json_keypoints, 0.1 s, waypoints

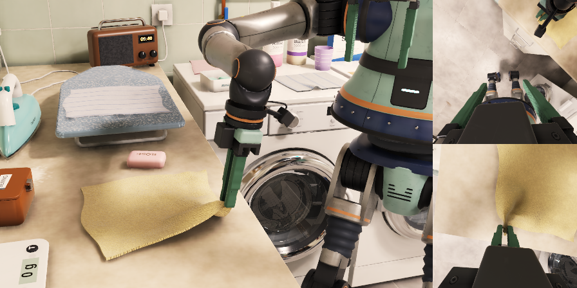R 549 -212 52, 13 -11 -99, -63 -78 1, 10. L 346 -38 282, 0 0 -100, 0 -100 0, 80. Camera 1206 145 472, -80 -46 -39, -50 86 1
{"right": {"points": [533.5, -198.0, 170.3, 558.4, -199.9, 52.0, 539.4, -223.4, 52.2]}, "left": {"points": [345.6, -37.9, 401.6, 345.5, -88.0, 281.6, 345.5, 12.0, 281.6]}}

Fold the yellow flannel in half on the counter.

{"right": {"points": [486.5, -248.3, 190.5, 506.9, -254.0, 71.6, 490.3, -274.4, 72.6]}, "left": {"points": [345.5, -38.1, 401.6, 345.5, -88.1, 281.6, 345.5, 11.9, 281.5]}}
